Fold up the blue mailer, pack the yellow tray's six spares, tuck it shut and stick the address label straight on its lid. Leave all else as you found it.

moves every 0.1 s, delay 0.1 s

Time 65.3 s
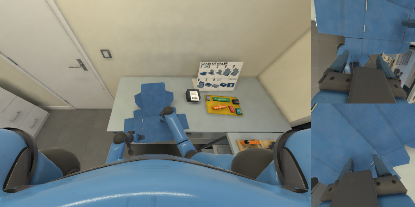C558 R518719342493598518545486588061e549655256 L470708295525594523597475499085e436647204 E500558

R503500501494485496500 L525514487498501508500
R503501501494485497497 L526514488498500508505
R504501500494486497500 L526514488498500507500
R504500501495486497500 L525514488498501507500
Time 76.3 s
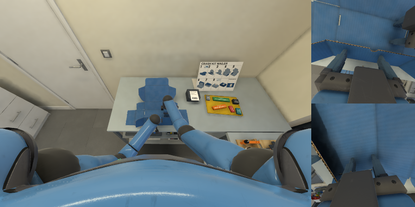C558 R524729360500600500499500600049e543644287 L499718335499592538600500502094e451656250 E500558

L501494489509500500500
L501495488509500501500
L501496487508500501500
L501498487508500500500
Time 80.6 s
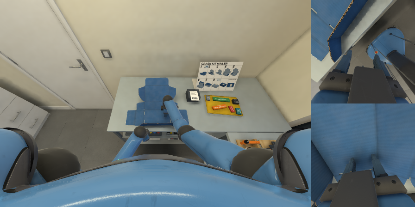C558 R524729360500600500499500600049e543644287 L478717305504599516549512414064e437654227 E500558

L492507507495516503497
L492506507495515503500
L492506506495515503497
L492506506495515502500
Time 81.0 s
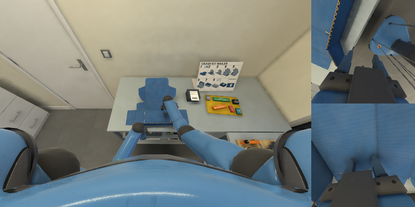C558 R524729360500600500499500600049e543644287 L475720307503600508526507404058e440655231 E500558

L492506507496515502497
L493506506496514502500
L495504504497510502497
L496503503498506502500
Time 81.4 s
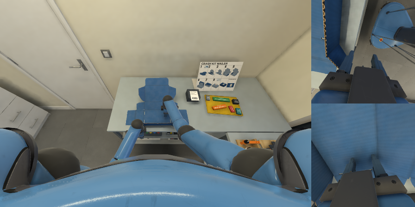C558 R524729360500600500499500600049e543644287 L471722309501600501505501400052e443656235 E500558

L498502502499503501497
hold
L500500501500500500497
L500500502
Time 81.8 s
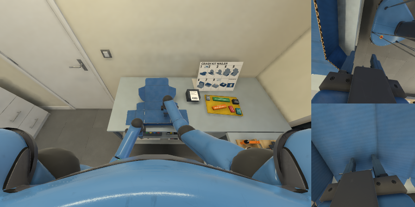C558 R524729360500600500499500600049e543644287 L470723309500600500500500400046e443656235 E500558

L500500502499500500497
hold
L500501502500500500497
L498501502
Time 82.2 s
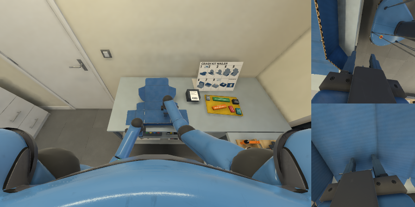C558 R524729360500600500499500600049e543644287 L470723309500600499500499400040e443656235 E500558

L494501502500500500497
L489500505
L485501509
L483501514
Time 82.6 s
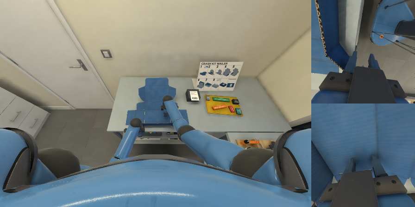C558 R524729360500600500499500600049e543644287 L467723311500600500500500400037e444656235 E500558

L483500518500500500507
L487500522
L492501524500500501519
L497501522
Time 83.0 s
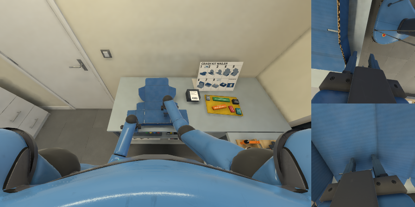C558 R524729360500600500499500600049e543644287 L460723318500600500500500400037e446656242 E500558

L501501519500500500532
L505501517
L508500515500500500511
L514500514
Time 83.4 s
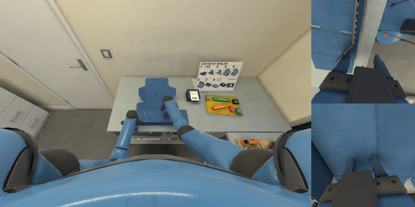C558 R524729360500600500499500600050e543644287 L461723326500600500500500400074e447656249 E500558

L520500515
L522500513
L523500511500500500497
L524500507
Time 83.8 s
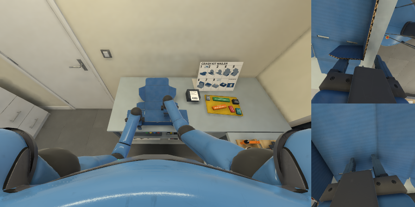C558 R524729360500600500499500600050e543644287 L469723331500600500500500400075e449656255 E500558

L524500503
L522501500
L519501500499500500497
L515501499
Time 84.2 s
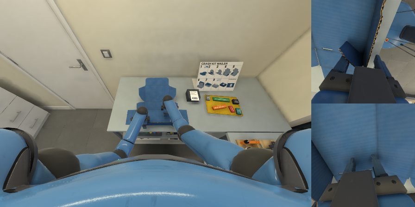C558 R524729360500600500499500600050e543644287 L478723331499600500501500400072e451655257 E500558

L511501498500500500497
L508501498
L506501498500500499497
L506501499
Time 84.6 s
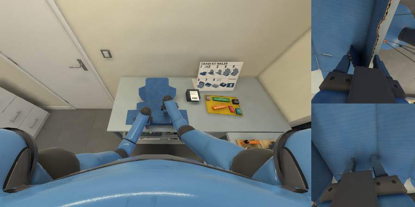C558 R524729360500600500499500600050e543644287 L484723330499600500501500400063e452655258 E500558

L506501499499500500497
L505500499
L503500500500501500497
hold
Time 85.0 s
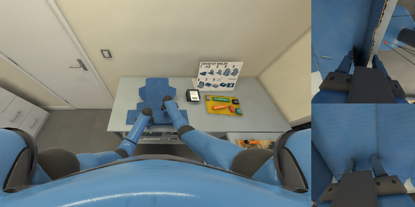C558 R524729360500600500499500600050e543644287 L486723329499600500501500400057e453655258 E500558

L500501501500500500497
hold
L500501501499500500497
hold
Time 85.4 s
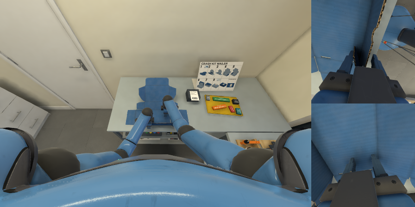C558 R524729360500600500499500600050e543644287 L486723329499600500501500400051e453655258 E500558

L500500501500500500497
hold
L501501501500500500497
hold
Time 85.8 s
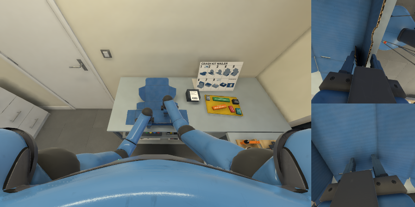C558 R524729360500600500499500600050e543644287 L486723329500600500501500400045e453655258 E500558

L500501502500500500497
hold
L500500501499500500497
hold
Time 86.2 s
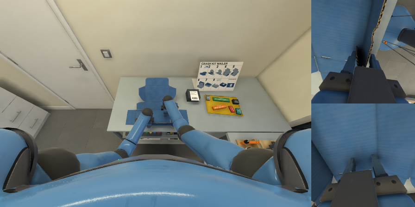C558 R524729360500600500499500600050e543644287 L486723329500600500501500400039e453655258 E500558

L500501501500500500497
hold
L500501501500500500497
hold
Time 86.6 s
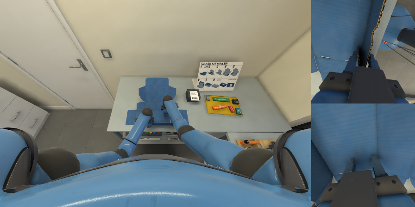C558 R524729360500600500499500600050e543644287 L486723329500600500501500400033e453655258 E500558

L500500501500500500497
hold
L501501501499500500497
hold
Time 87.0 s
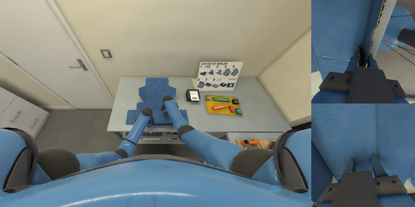C558 R524729360500600500499500600050e543644287 L486723329500600500501500400027e453655258 E500558

L500500502500500500497
hold
L500501501500500500497
hold
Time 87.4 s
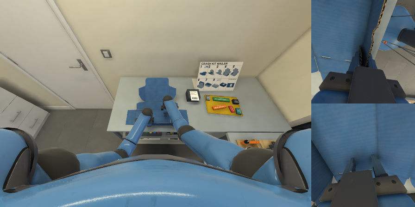C558 R524729360500600500499500600050e543644287 L486723329500600500501500400022e453655258 E500558

L500501500499500500497
hold
L500501500499500500497
hold
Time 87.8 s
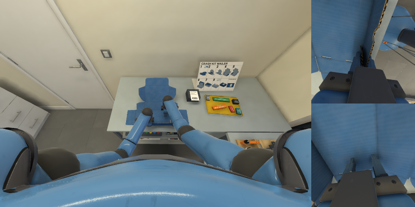C558 R524729360500600500499500600050e543644287 L486723330500600500501500400018e453655258 E500558

L500501499499501500497
hold
L500501498499500500497
L500501498498500500540
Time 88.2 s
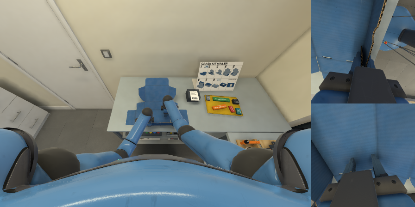C558 R524729359500600500499500600050e543644287 L486723330500600501501501400017e452655257 E500558

L499501498498501500540
L499501499498501500540
L500500500499500500540
L500500501499500500532
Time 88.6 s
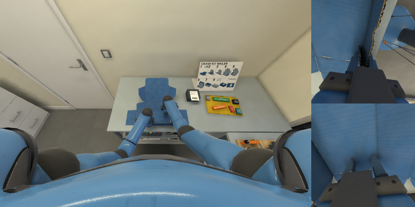C558 R524729360500600500499500600050e543644287 L486723329500600500501500400043e452655258 E500558

L500501501
hold
hold
L501500502500500500504
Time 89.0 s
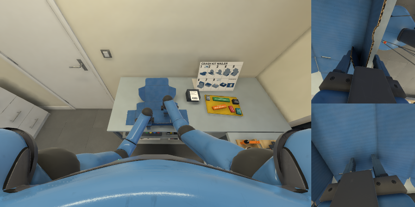C558 R524729360500600500499500600050e543644287 L486723329500600500501500400068e453655258 E500558

hold
hold
L498501500
L495501499
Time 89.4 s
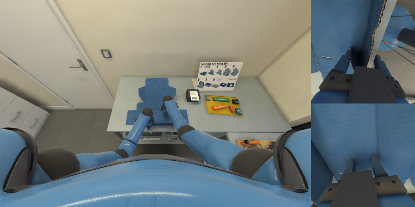C558 R524729360500600500499500600050e543644287 L486723329500600500501500400072e452655257 E500558

L491500500
L486500503500500500503
L483501505
L481501507
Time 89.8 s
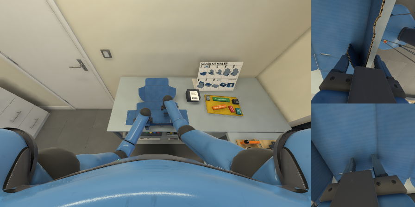C558 R524729360500600500499500600050e543644287 L481723329500600500500500400072e451656256 E500558

L480500507
L479500504499500500494
L478501501
L478502500500500500488
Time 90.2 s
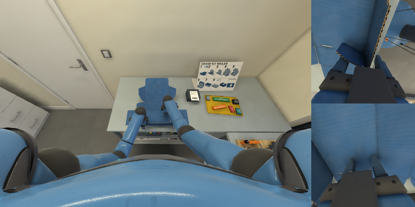C558 R524729360500600500499500600050e543644287 L472722331500600499500499400075e449656255 E500558

L480502497
L482501495500500501488
L486500494
L492500495
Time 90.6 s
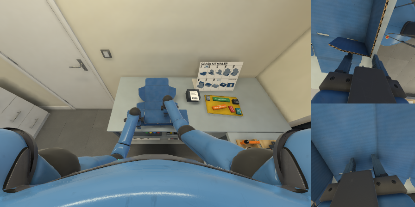C558 R524729360500600500499500600050e543644287 L463723329500600500500500400060e448656251 E500558

L496501498
hold
hold
hold
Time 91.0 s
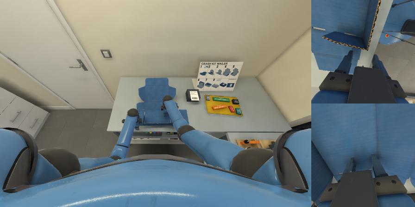C558 R524729360500600500499500600050e543644287 L462723328500600500500500400060e447656250 E500558

L499500503500498499500
L497498505501495498503
L494496509502491496500
L491495511503488495496
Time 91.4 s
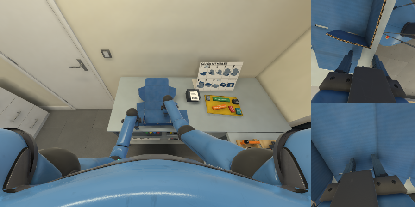C558 R524729360500600500499500600050e543644287 L460722329503600502508501400063e447656250 E500558

L489494513504487494500
L489493513504486494491
L489493514504485494500
L489493514504485494500
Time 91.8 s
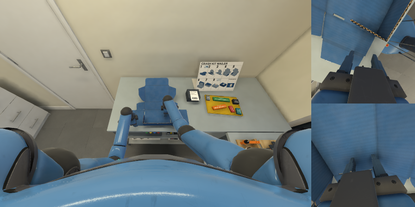C558 R524729360500600500499500600050e543644287 L455719334511599509530506405054e446656250 E500558

L488493514504486494500
L488494514504486493497
L490496515503486493500
L492497516503486492500
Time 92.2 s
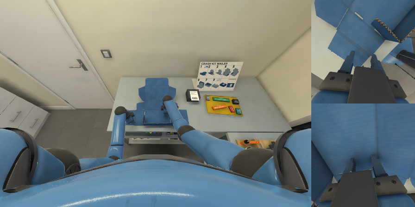C558 R524729360500600500499500600050e543644287 L450716340518597518550506414051e446656250 E500558

L494497517502487491500
L495498518501488490497
L497500520501488489500
L499501520501489488500
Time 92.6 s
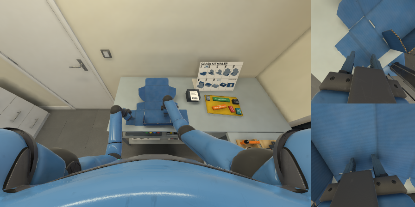C558 R524729360500600500499500600050e543644287 L448715348529592525567499425048e444656254 E500558

L500501520500490487500
L501502521500490487497
L501502522500491487507
L501502522500491487500
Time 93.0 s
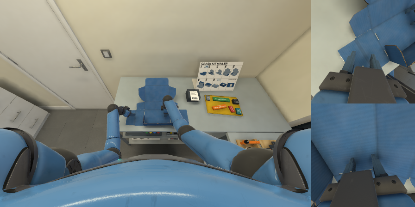C558 R524729360500600500499500600050e543644287 L449715356543585530575485436045e442655262 E500558

L501503521500490486500
L500503520500490486497
L500502521500491487507
L501502521500491487500
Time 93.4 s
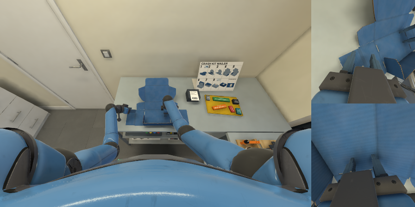C558 R524729360500600500499500600050e543644287 L449716365555575537579468448045e439653269 E500558

L502503522500491487500
L503504523500491487500
L507508524500492489500
L511512523500493491500e495485527
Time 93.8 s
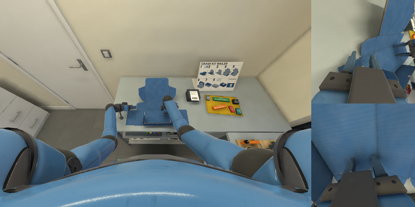C558 R524729360500600500499500600050e543644287 L451718375563563545578453458042e435649278 E500558

L511512517500496495500
L509510510500499499503
L506506505
L502502503500500500495
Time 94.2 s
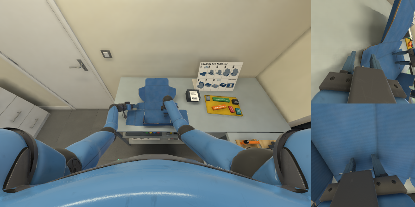C558 R524729360500600500499500600050e543644287 L455723379564560547577449461045e435645286 E500558

hold
hold
L500501501499500500505
hold
